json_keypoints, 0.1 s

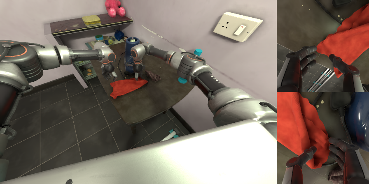R 683 -134 35, 1 0 -100, 91 -41 1, 33, tips 0 -26 145, 23 24 147, 0 24 146, -23 24 147. L 679 79 73, 0 0 -100, -67 -74 0, 34, tips 0 26 145, 23 -25 147, 0 -25 147, -23 -25 147. Base. Head -12 53. Camera 122 -16 596, 58 -13 -80, -21 -98 0
{"right": {"points": [682.2, -133.8, 154.6, 658.7, -122.8, 34.4, 707.3, -144.4, 34.7], "thumb": [0.0, -26.3, 145.0], "index": [23.0, 24.2, 146.9], "middle": [0.0, 24.5, 146.2], "ring": [-23.0, 23.7, 146.9]}, "left": {"points": [679.1, 79.4, 193.0, 661.4, 59.3, 73.0, 697.2, 99.2, 73.0], "thumb": [0.0, 26.3, 144.9], "index": [23.0, -24.9, 146.5], "middle": [0.0, -25.0, 147.0], "ring": [-23.0, -25.1, 146.5]}, "base": [0.0, 0.0, 0.000], "head": [-0.216, 0.933]}

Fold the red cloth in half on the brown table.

{"right": {"points": [681.7, -136.7, 169.6, 657.6, -125.5, 49.5, 707.1, -147.5, 49.7], "thumb": [0.0, -26.5, 144.8], "index": [23.0, 24.2, 147.0], "middle": [0.0, 25.0, 146.2], "ring": [-23.0, 24.6, 147.2]}, "left": {"points": [678.9, 79.4, 193.0, 661.3, 59.4, 73.0, 696.9, 99.1, 73.0], "thumb": [0.0, 26.8, 145.1], "index": [23.0, -25.1, 146.4], "middle": [0.0, -24.3, 146.5], "ring": [-23.0, -24.7, 146.7]}, "base": [-0.1, 0.1, 0.000]}
